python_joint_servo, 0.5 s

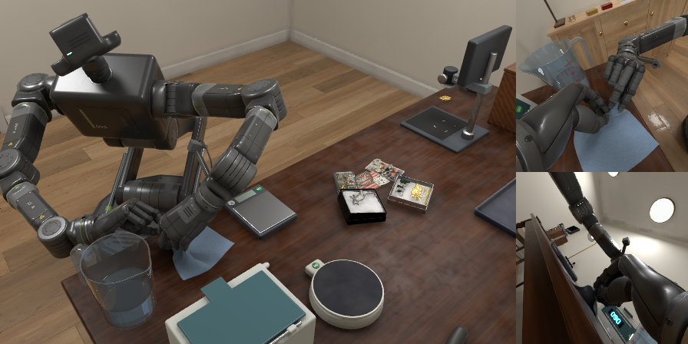R joints 107 -10 -78 42 -6 52 59, 615 297 44, 5 92 -40, -43 38 82, 0, tips 13 41 125, 23 47 124, 2 48 126, -10 41 57, -22 42 51. L joints -28 124 56 70 146 -72 -32, 635 330 42, -25 -26 -93, -73 68 1, 1, tips 15 -41 123, 23 -56 125, 6 -56 124, -10 -41 58, -22 -41 52. Torso joints 24. Camera 1295 601 750, -78 -11 -61, -12 99 -1
right.servo_j([1.866, -0.181, -1.356, 0.737, -0.107, 0.907, 1.023])
right.gripper.move(0.000)
right.move_thumb(0.013, 0.041, 0.125)
right.move_index(0.023, 0.047, 0.124)
right.move_middle(0.002, 0.048, 0.126)
right.move_ring(-0.010, 0.041, 0.057)
right.move_little(-0.022, 0.042, 0.051)
left.servo_j([-0.487, 2.164, 0.981, 1.214, 2.541, -1.264, -0.567])
left.gripper.move(0.001)
left.move_thumb(0.015, -0.041, 0.123)
left.move_index(0.023, -0.056, 0.125)
left.move_middle(0.006, -0.056, 0.124)
left.move_ring(-0.010, -0.041, 0.058)
left.move_little(-0.022, -0.041, 0.052)
torso.move(0.024)

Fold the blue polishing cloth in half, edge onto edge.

right.move_thumb(0.017, 0.060, 0.118)
right.move_index(0.021, 0.040, 0.122)
right.move_middle(0.005, 0.039, 0.121)
right.move_ring(-0.011, 0.042, 0.056)
left.servo_j([-0.490, 2.178, 0.987, 1.178, 2.549, -1.287, -0.578])
left.gripper.move(0.027)
left.move_thumb(0.015, -0.026, 0.124)
left.move_index(0.024, -0.068, 0.126)
left.move_middle(0.006, -0.068, 0.125)
left.move_ring(-0.010, -0.040, 0.067)
left.move_little(-0.021, -0.040, 0.059)
